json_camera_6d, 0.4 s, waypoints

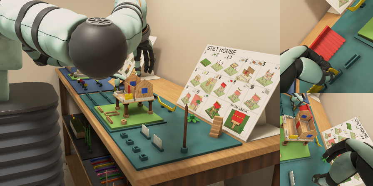R 11 -67 798, 0 96 29, 48 -25 84, 40, tips 13 13 104, 18 66 105, 3 65 106. L -84 1 1253, 4 95 30, -91 16 -37, 0, tips 13 -33 104, 17 -44 105, 4 -45 105. Base. Camera 388, 0 -96 -28
{"right": {"position": [0.011, -0.067, 0.798], "rotation": [-0.878, -0.139, 0.457, 0.478, -0.254, 0.841], "gripper": 0.040, "thumb": [0.013, 0.013, 0.104], "index": [0.018, 0.066, 0.105], "middle": [0.003, 0.065, 0.106]}, "left": {"position": [-0.084, 0.001, 1.253], "rotation": [0.402, 0.256, -0.879, -0.915, 0.158, -0.373], "gripper": 0.000, "thumb": [0.013, -0.033, 0.104], "index": [0.017, -0.044, 0.105], "middle": [0.004, -0.045, 0.105]}, "base": [0.000, 0.000, 0.000]}

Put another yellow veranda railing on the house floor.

{"right": {"position": [0.011, -0.067, 0.798], "rotation": [-0.878, -0.139, 0.457, 0.478, -0.254, 0.841], "gripper": 0.040, "thumb": [0.013, 0.012, 0.104], "index": [0.018, 0.065, 0.105], "middle": [0.003, 0.065, 0.106]}, "left": {"position": [-0.084, -0.001, 1.251], "rotation": [0.402, 0.256, -0.879, -0.915, 0.158, -0.373], "gripper": 0.000, "thumb": [0.014, -0.041, 0.101], "index": [0.017, -0.038, 0.103], "middle": [0.004, -0.042, 0.104]}, "base": [0.000, 0.000, 0.000]}
